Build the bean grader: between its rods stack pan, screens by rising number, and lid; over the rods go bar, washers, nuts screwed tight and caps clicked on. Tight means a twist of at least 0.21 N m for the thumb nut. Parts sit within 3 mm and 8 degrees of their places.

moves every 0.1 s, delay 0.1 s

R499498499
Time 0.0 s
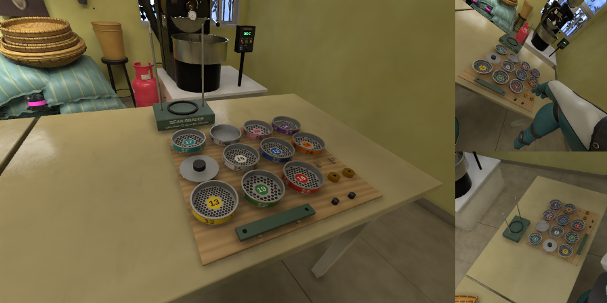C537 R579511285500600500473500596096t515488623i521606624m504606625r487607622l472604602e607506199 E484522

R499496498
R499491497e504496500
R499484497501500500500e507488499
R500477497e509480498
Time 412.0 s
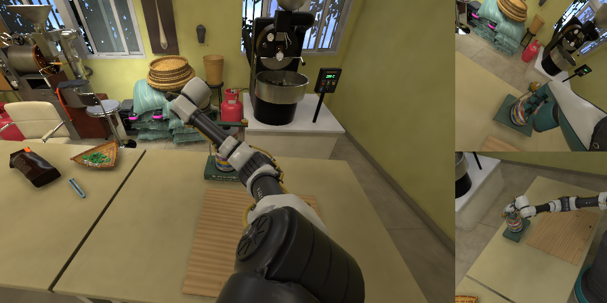C538 R475603424500600500513500599006t515534624i524554625m506557625r490543556l478542551e521593344 E438538

R506463539501498500500
R505472535501498500500
R503482528501498499500
R502497515
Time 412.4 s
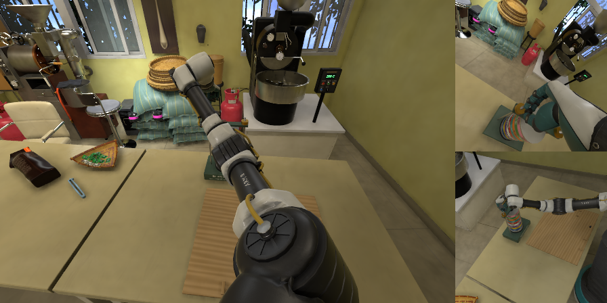C539 R478591439500600499510501600006t515535624i524554625m506557625r490543556l478542551e504581348 E438538

R501508505
R502509499
hold
R501499498t499510497
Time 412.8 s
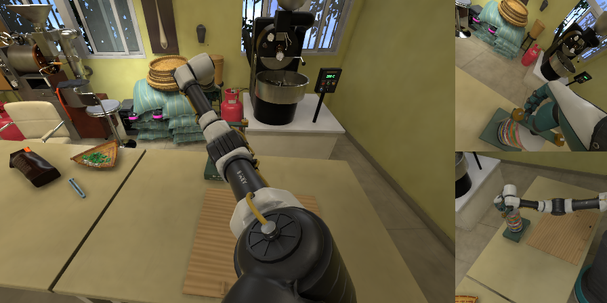C539 R478593442501600500509500600006t515535624i524554625m506557625r490543556l478542551e500578349 E438538

hold
hold
hold
hold
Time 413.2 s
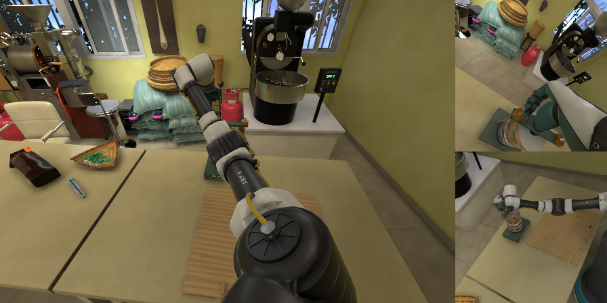C539 R478593442501600500509500600006t514535624i523554625m506558625r490543556l478542551e501579349 E438538

R502498497
R502497496
hold
hold
hold
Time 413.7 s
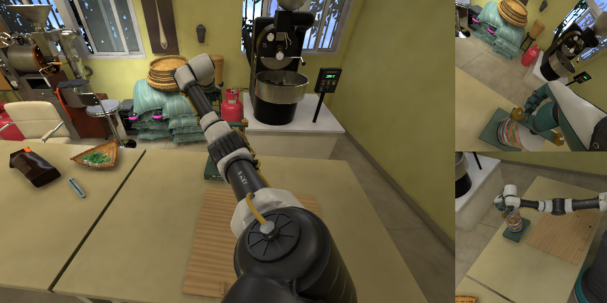C539 R478593442501600500509500600006t514535624i523554625m506558625r490543556l478542551e501579349 E438538

R499503499
R499507500
R499509500
R500507499
hold
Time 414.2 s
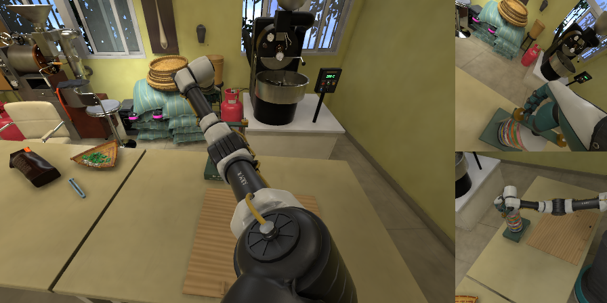C539 R478595442501600500509500600006t514535624i523554625m506558625r490543556l478542551e501580348 E438538

hold
Rt501509497m500494497
hold
hold
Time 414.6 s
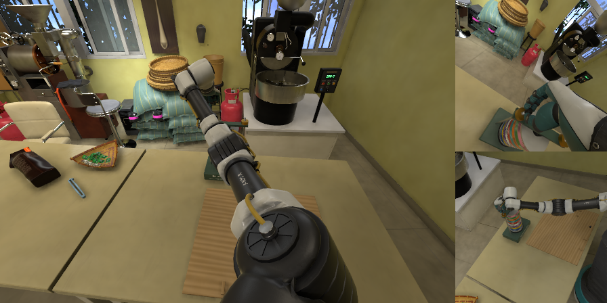C539 R477597442501600500509500600006t514535624i523554625m506558625r490543556l478542551e501581348 E438538

R500499498
R500499499
R500501499
R500502498
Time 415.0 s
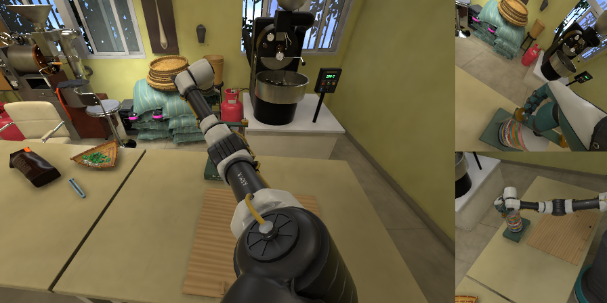C539 R477597443501600500509500600006t515534624i523554625m506557625r490543556l478542551e501581348 E438538

R500503497
R501502497
R501501497
hold
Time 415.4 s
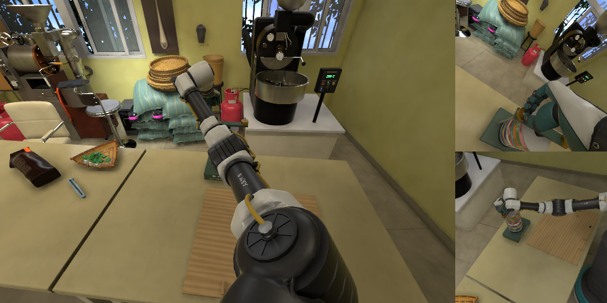C539 R477599443501600500509500600006t515534624i523554625m506557625r490543556l478542551e501581348 E438538

hold
R501498498
hold
R501499498t501515495i498493497m500492496
R501502498t502519493i498491496m500490495
R501504498
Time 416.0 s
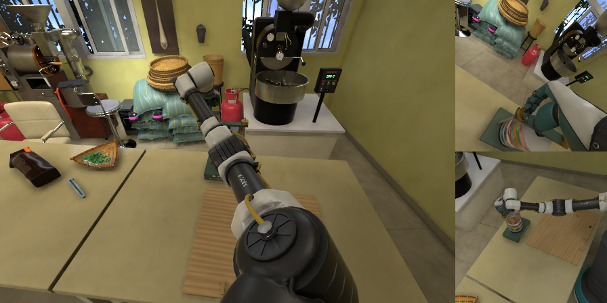C539 R477599443501600500509500600006t515535624i523554625m506557625r490543556l478542551e502582348 E438538

R501505498
R500506498t502519493
R500509498i498492497
R500509499
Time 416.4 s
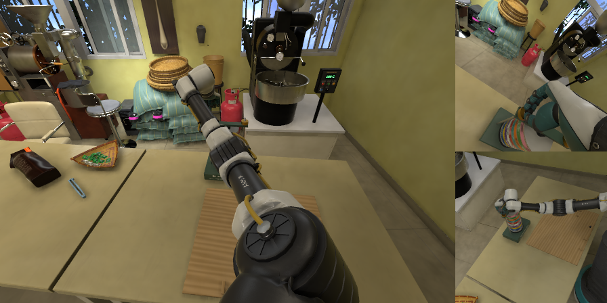C538 R477601443500600501509499600005t515535623i523553624m507557624r490543556l478542551e502583348 E438538

R501508499
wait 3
Rt501517494i499495498m499492497
Rt500512496i499498499m499495498
R501502498t500509498i500499500m499496499
R501498498t499507499i500500501m500497500
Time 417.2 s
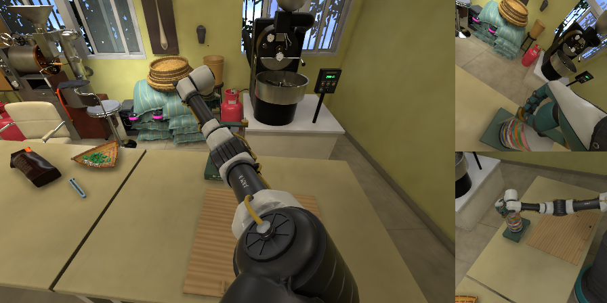C538 R477601444500600501509499600005t515535624i523552624m506557624r490543556l478542551e503583349 E438538

R501493499t499505499m500498500r500500501
R501490498t499504499i499500500l500500501
R501486498r500499502l501499502
R501483498t499504499i500501500m500499500r500499503l501499503
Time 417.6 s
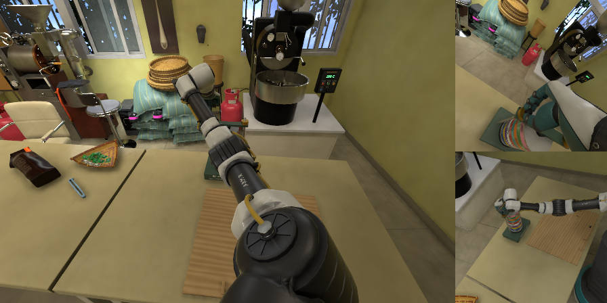C539 R477600443501600499509500600007t515533625i524553625m506557625r490543556l478542551e502582348 E438538

R501482497r500499503
R501486497t501502500i500499500r500499503l500499502
R500491498m500499500l500499502
Rt501503501i500496500m500496500r500499506l500499505
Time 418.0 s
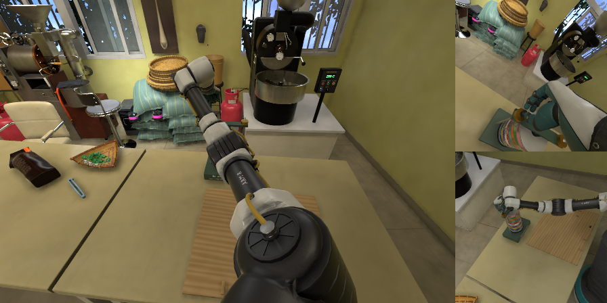C539 R477595443501600500509500600004t514537624i523554625m506556625r490541560l479540554e500579348 E438538

hold
Rt500504500m500496500
Rm501500500
R499494494t500500499i500501500m500503500
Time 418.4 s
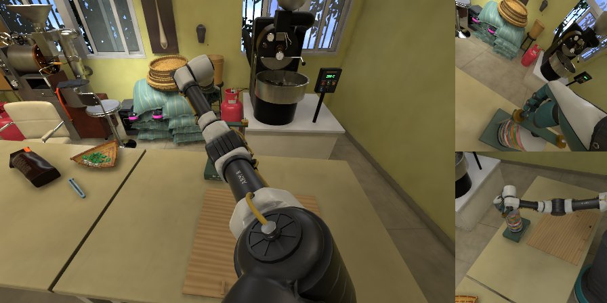C539 R477594443501600500509500600000t515539625i523551626m506552625r490540565l478539559e500578348 E438538

R496488488t500494500i501510501m500509500
R491485477500499500500t500487500i502515500m500514500
R484490462500498500500t500485500i500517500m500514500
R481499451
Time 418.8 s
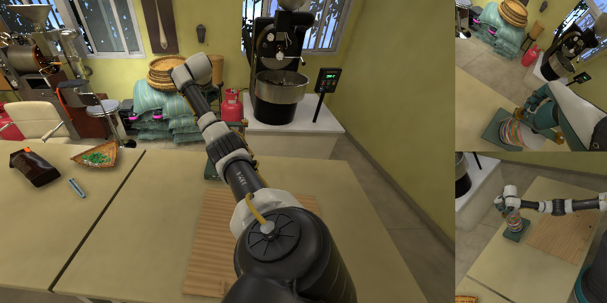C539 R475591439501600500509500600009t515535624i524558626m506560625r490540566l478539559e500580348 E438538

R481510448
R484520449
R488530452499501501500
R492538456499502501500
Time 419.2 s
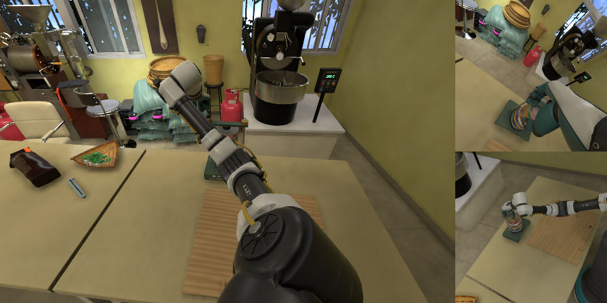C538 R468594420501600501508499600030t515524624i524569626m506569625r490540566l478539559e509593344 E438538

R497542460499503500500
R501544462499503500500
R504544462499503500500
R508543461
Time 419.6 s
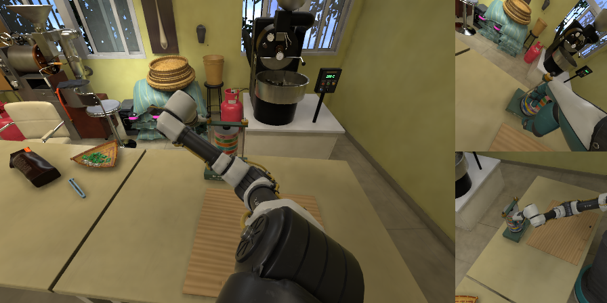C538 R466611404501600501511499599030t515524624i524569626m506569625r490540566l478539559e521603338 E438538

R511541459499501500500
R515538458
R518536458
R520534458
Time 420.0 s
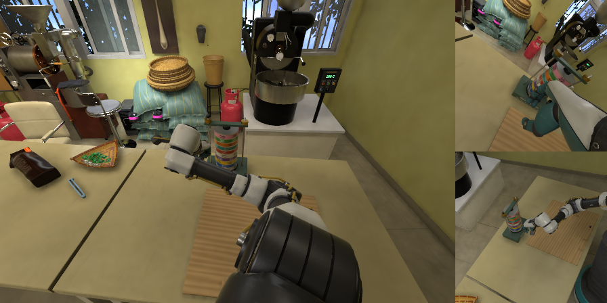C538 R470628389500600501513499599030t515524624i524569626m506569625r490540566l478539559e537608332 E438538

R522533457
R523532457499499500500
R524531458499498500500
R524530458
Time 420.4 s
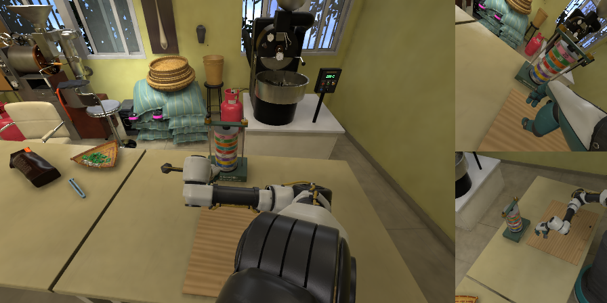C538 R478640374500600501513499599030t515524624i524569626m506569625r490540566l478539559e555603327 E438538

R524530457
R524530456500499500500
R524531456500498500500
R525530457
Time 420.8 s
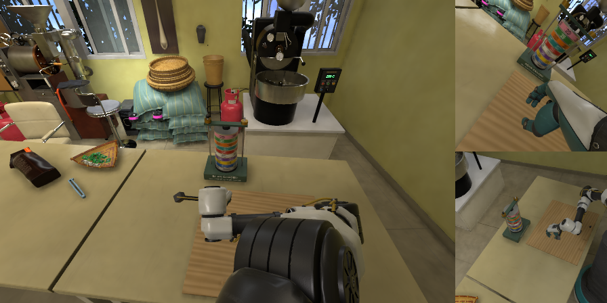C538 R490654355500600500511500599030t515524624i524569626m506569625r490540566l478539559e566607312 E438538

R524528460
R520524465500499500500
R514519474
R508512484
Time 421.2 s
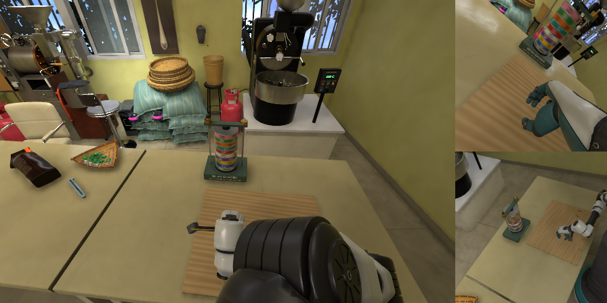C538 R500666340500600500509500600030t515524624i524569626m506569625r490540566l478539559e573614285 E438538

R503505493
hold
hold
hold
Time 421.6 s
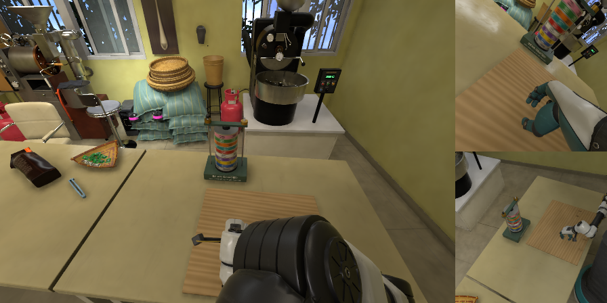C538 R502669336500600501509499600030t515524624i524569626m506569625r490540566l478539559e574614278 E438538

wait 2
R498499500
R497500500
hold
R497499500
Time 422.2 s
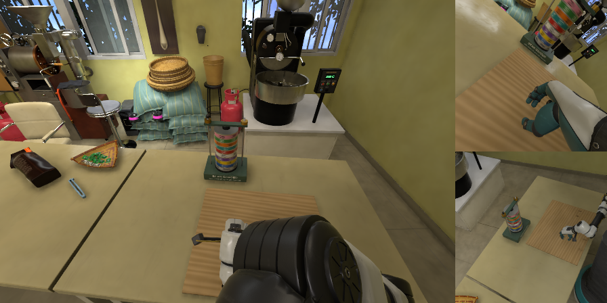C538 R502669336500600500509500600030t515524624i524569626m506569625r490540566l478539559e574614278 E438538

hold
hold
hold
B496501500
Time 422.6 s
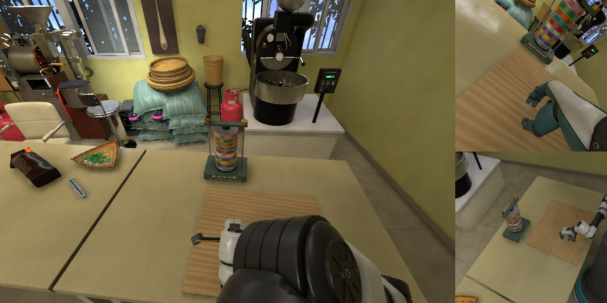C538 R502669336500600500509500600030t515524624i524569626m506569625r490540566l478539559e573614278 E438538

B485502500
B472503500
R503498496500500500500 B460505500
B450506499
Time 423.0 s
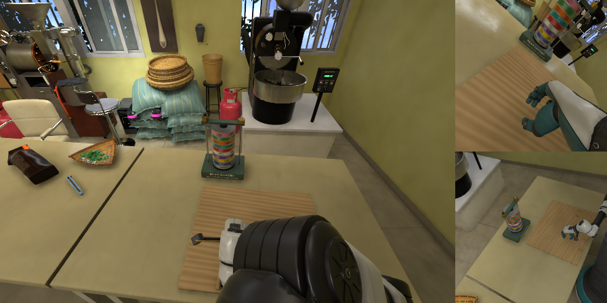C539 R503669335500600500509500600030t515524624i524569626m506569625r490540566l478539559e574614277 E438538

B444507499
B439508499
B438508500
B440507500
